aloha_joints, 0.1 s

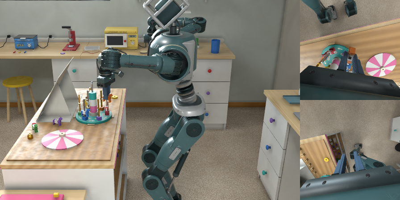R joints 76 143 -65 138 -70 92 -92, 123 -461 280, 0 0 -100, -100 -1 0, 24. L joints 103 27 -108 113 96 -75 -124, 382 70 178, 0 0 -100, 45 89 0, 15. Torso joints 389. Base. Camera 198 1860 887, -2 -93 -38, -100 3 0
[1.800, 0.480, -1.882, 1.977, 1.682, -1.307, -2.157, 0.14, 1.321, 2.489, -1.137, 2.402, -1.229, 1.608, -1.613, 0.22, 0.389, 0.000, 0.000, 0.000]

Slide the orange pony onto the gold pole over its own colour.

[1.802, 0.449, -1.871, 1.949, 1.697, -1.314, -1.991, 0.06, 1.321, 2.489, -1.137, 2.402, -1.228, 1.608, -1.614, 0.22, 0.389, 0.000, 0.000, 0.000]
